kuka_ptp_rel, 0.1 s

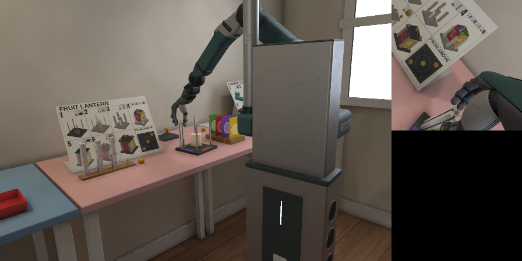R joints -92 41 97 8 -1, 18 620 138, 1 -4 -100, -5 100 -5, 34, tips 15 22 125, 21 71 125, 4 71 126. Torso joints 690. Base. Camera -939 -383 437, 71 67 -24, 68 -73 -4

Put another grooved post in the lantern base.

PTP_REL {A1 -0.02, A2 -1.28, A3 -0.79, A4 1.21, A5 0.14}
